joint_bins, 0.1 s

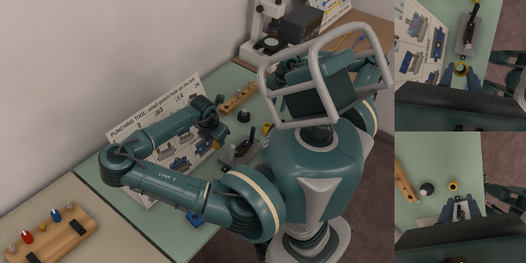R joints 83 78 -75 132 -85 97 -41, 323 -300 162, -1 0 -100, -100 -9 1, 31. L joints 99 33 -93 123 -85 65 5, 344 2 177, 4 -37 -93, -100 -8 -1, 30. Torso joints 423. Base. Camera -219 629 1066, 51 -49 -71, -68 -73 1

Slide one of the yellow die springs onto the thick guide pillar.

128 128 128 128 128 128 128 72 127 115 127 123 123 127 137 1 128 128 128 128
